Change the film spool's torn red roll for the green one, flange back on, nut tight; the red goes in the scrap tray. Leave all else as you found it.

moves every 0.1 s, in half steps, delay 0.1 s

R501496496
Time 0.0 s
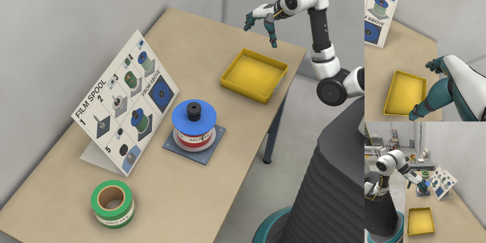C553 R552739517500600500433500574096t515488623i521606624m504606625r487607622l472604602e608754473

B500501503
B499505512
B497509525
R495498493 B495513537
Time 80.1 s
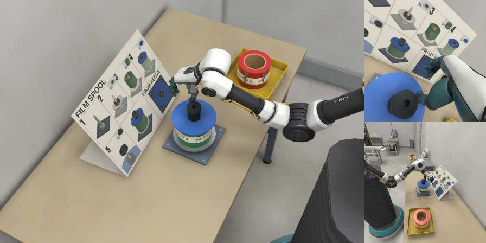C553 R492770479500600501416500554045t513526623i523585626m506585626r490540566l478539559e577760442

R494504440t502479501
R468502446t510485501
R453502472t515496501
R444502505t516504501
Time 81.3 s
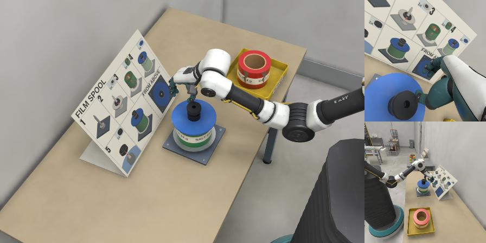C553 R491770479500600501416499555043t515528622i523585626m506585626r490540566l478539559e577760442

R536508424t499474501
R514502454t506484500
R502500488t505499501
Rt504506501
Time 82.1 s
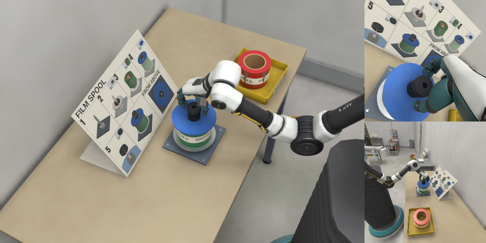C553 R497772468500600500416500554063t515507625i523585626m506585626r490540566l478539559e581765434

Rt500501500
hold
R502498498
hold
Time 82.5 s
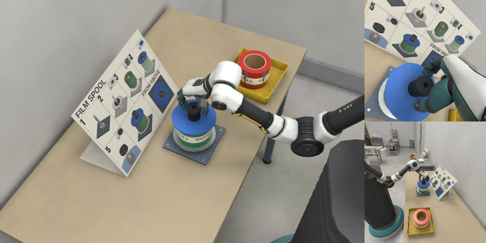C553 R497771467500600500416500554062t515508625i523585626m506585626r490540566l478539559e581765433

hold
R468496497
R437496499
R431494506
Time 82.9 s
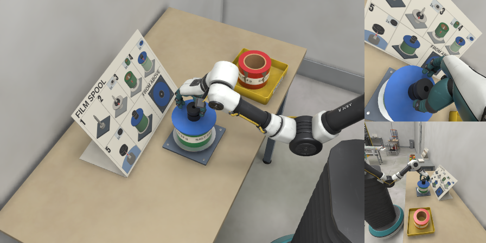C553 R493772468501600500416500554065t514506624i523585626m506585626r490540566l478539559e580764433

R445494517t501507500
R468496536t498511500
R490496549t494512500
R514496550t491509500
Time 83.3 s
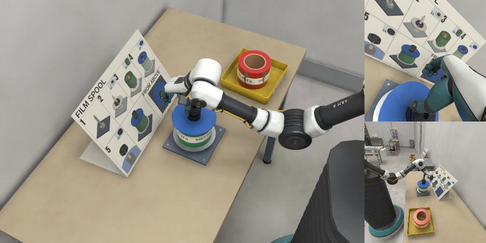C553 R483771471501600500416501554064t523507624i523585626m506585626r490540566l478539559e572757435

R537498540t488504500
R552500517t489497500
R553500491500494500500t493491500
R539500459500476500500t498488500
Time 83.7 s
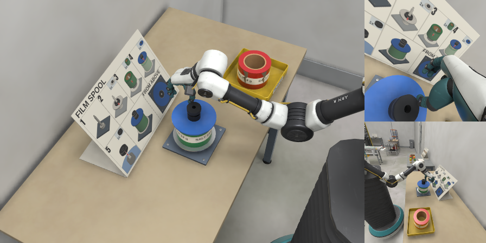C553 R489771479500600500416500554050t510520624i523585626m506585626r490540566l478539559e576759442

R520500433500452500500t502487500
R499500406500428500500t506489501
R489498396500412500500t511494501
R504496429498404500500t513501502
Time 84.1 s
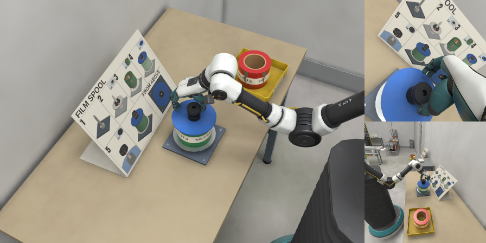C553 R492772465500600501402500518069t507502623i523585626m506585626r490540566l478539559e581763440

R530498475498402500500t506504501
R541496510498402502500t502505500
R541496521498400500500
R528494524498400500500
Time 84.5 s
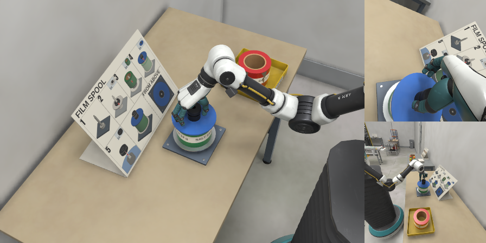C553 R497772460500600501413501450064t516507625i523585626m506585626r490540566l478539559e583761451

R514496523498404500500t499501500
R495496524498418502500
R485496523498436502500
R489496514500464500500
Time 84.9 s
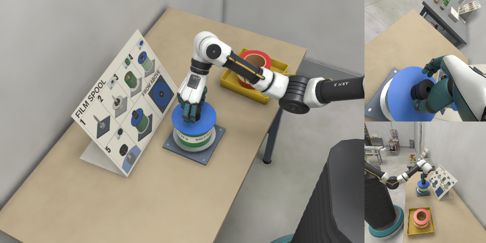C553 R498772466500600500459500409062t515508624i523585626m506585626r490540566l478539559e576750462

R499494504500486500500
hold
hold
R502498498
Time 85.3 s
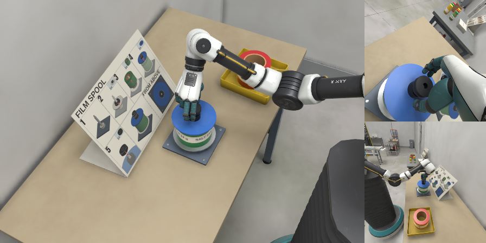C553 R497772468500600500470500405062t515508624i523585626m506585626r490540566l478539559e571745462

Rt500512500i500490500m500488500
hold
Rt500511500i500489500m500487500
Rt500498500
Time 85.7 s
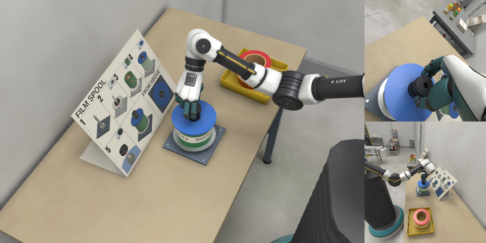C553 R497772468500600500470500405044t515517625i523576626m506575626r490540566l478539559e571745461

Rt500499499i500499499m500498499
Rt501517497i499492498m500491497r500500499l501501499
Rt503536490i499484496m500484494r500500497l501501498
Rt505547483i498478494m500478491l501501497
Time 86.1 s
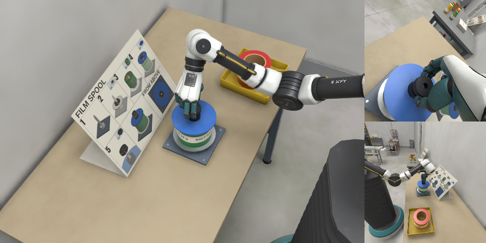C553 R497772467500600500470500405041t515517624i523574625m506573626r490540565l479539559e571745461

R500494498500514500500t505544483i498478494r500500497
R498494498500538500500t505545482i497476493m499475490r500500497l500500498
R500494500502564500500l500500498
R500496500502586500500r500500497l500500498
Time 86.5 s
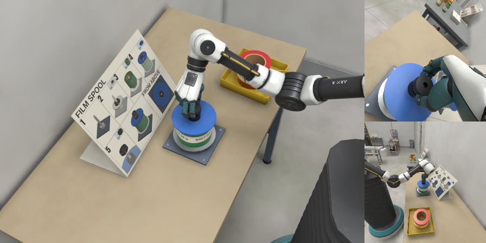C553 R497772468500600500453500412039t515519624i525573625m506573626r491540561l479540556e573747462

R500496500500598500500
R502496500500602500500t504542484i497477494m500477491r500500497l500501498
R502496500502602500500t503541485i497478494m500478491r499501498l500501498
R502496498502604500500t502539486m500479492l500501498
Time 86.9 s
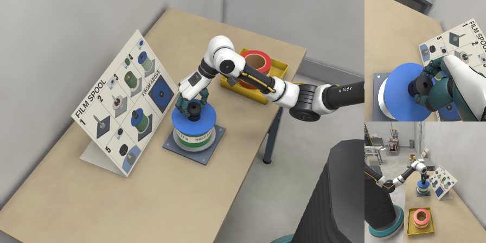C553 R497772468501600500407500463039t516519624i524573625m505573626r491540558l479540553e585758460

R504496499502602500500t502538486i497479494r500501499l500501498
R504496499502604500500t502537487m500480492r500501499
R506496499502604500500i498480495
R506496499502604498500m500480493r500501499
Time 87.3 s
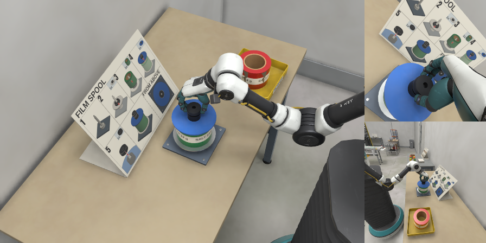C553 R497772468500600499406500535039t516519624i524573625m505573626r490541557l478542551e585765442

R507496497500604498500r500501499
R507496497500604498500t503536488
R507496497502604498500
R509496498501604496500t507534489i496481495r499501500
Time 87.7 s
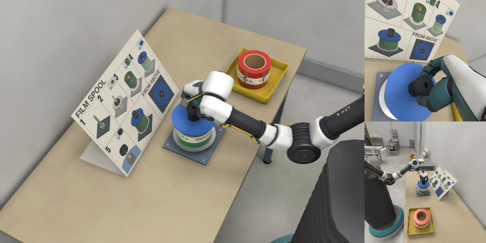C553 R497772468499600499454500589039t511520624i526573625m506574626r490542556l478542551e577763426

R509496496501596496500t511533490
R507494495500580498500t514531491i496482495m499479492
R505494495500558498500t517529492m500481493
Rt518529492i496483495m500482493
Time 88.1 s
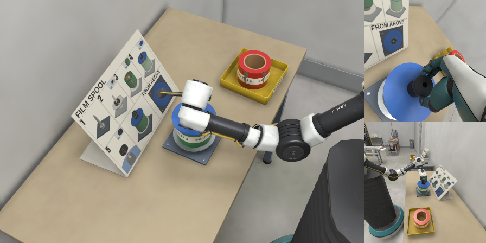C553 R498772468500600501515500599037t506520623i525573625m506571625r490543556l478542551e567754423

R501494494498510500500t518528493i496483496m500486495
R499494496t518528493
Rt518529491i495481495
Rt515522495i497485497m499489496
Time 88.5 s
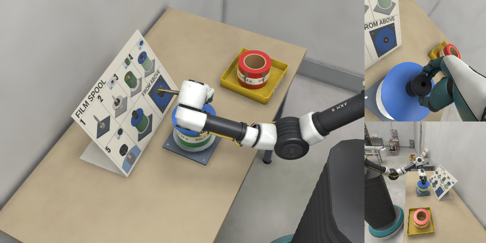C553 R498772468500600500521500598037t508521623i525574626m506571625r489543556l478542551e565752423

Rt505508499i499495499m500496499
R499494496t500499500i501501500m501501500
R499492496t500497500i500503500m501503500
R499490496t500495500i500504500m500504500
R501482496t504483500i499515499m500515499r500498503l500499504
R503474496t505477500i498526498m500526498r501497504l500499503
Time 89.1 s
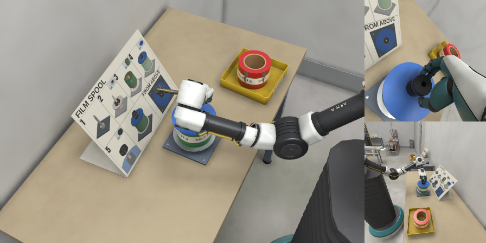C553 R498771467500600500522500598044t507518623i526578626m507576626r489543556l478542551e565752423

R505464497500496500500t506482500i498518499m500522498r500498507l501498506
R507458495500488500500t504491500i499506500m500510500r500499505l500499503
R515448487500472500500m500499501r500500504l500500503
R525444477500456498500t501500501l500500502
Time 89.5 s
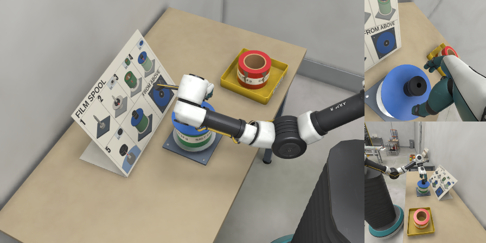C553 R498765467500600500518500598088t513497624i524599625m507600624r490540563l478540556e564751423

R534442472500446498500r500500502
R539442471500444500500t501501500r500500502
R538446473500448500500l501500501
R535454477500456500500
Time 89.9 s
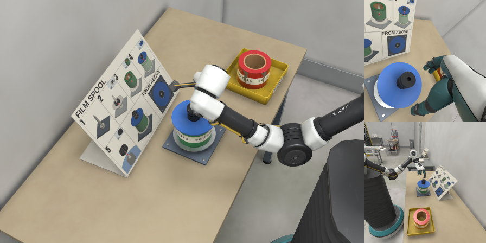C553 R504753462500600500483500599085t514497625i524597625m507597626r490540565l478540558e568754418

R530464482500468500500
R526472485500476500500
R521480488500484498500
R516486491500490498500l500499501
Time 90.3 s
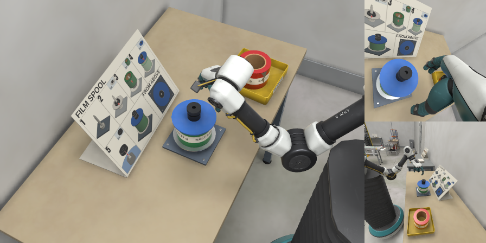C553 R510746458500600500458500591085t515497624i524597625m507597626r490540566l479540559e570756415

hold
R505494497
hold
hold
hold
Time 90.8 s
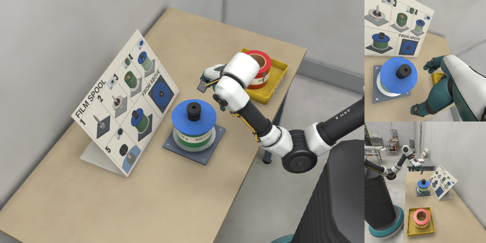C553 R512744458501600500454500589085t515497624i524597625m507597626r490540566l479539560e570756414

hold
hold
R500498500
hold
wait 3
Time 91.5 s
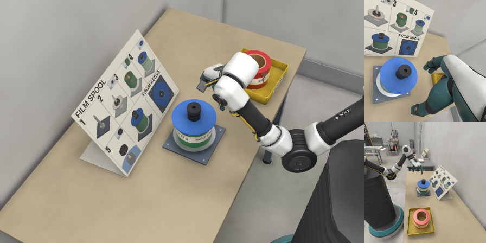C553 R512745458501600500454500589085t515497624i524597625m507597626r490540566l479539560e570756415

hold
hold
hold
hold
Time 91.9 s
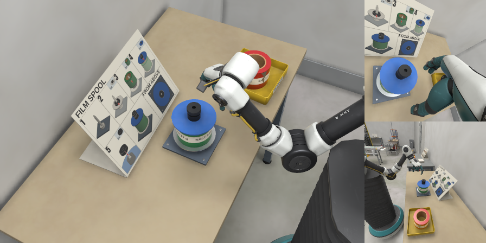C553 R512745458501600500454500589085t515497624i524597625m507597626r490540566l479539560e570756415

hold
hold
hold
hold
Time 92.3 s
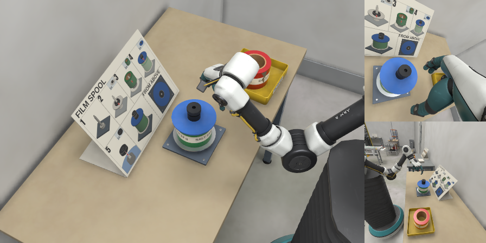C553 R512745458501600500454500589085t515497624i524597625m507597626r490540566l479539560e570756415

done
